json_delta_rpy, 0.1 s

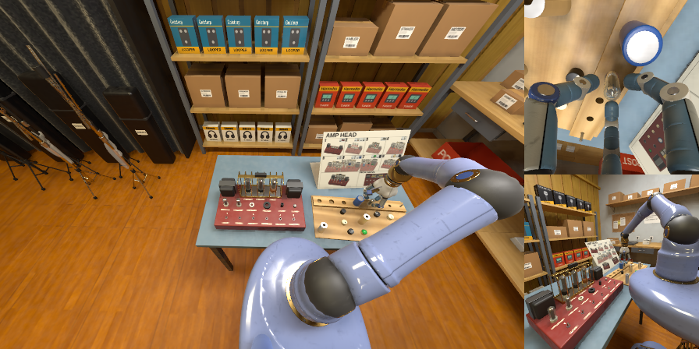R 427 -372 66, 0 0 -100, 99 -17 0, 33, tips 0 -24 146, 21 12 147, -21 12 147. Base. Head 0 52. Camera 15 151 791, 61 0 -79, 0 -100 0

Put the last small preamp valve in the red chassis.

{"arm": {"position": {"x": 0.4, "y": 0.0, "z": -1.6}}}
